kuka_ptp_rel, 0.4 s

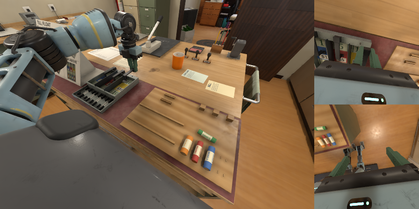R joints 25 127 36 126 137 -90 49, 322 -288 257, 0 0 -100, 0 -100 0, 110. L joints 129 55 -95 74 -85 95 19, 581 436 92, 0 -1 -100, 1 -100 1, 19. Torso joints 383. Base. Head 32 49. Camera 189 41 403, 56 35 -75, 52 -85 0

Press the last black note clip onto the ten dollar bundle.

L: PTP_REL {A1 -3.07, A2 1.05, A3 -0.33, A4 -1.70, A5 -1.04, A6 -3.09, A7 -2.83}
L: GRIP(0.0)
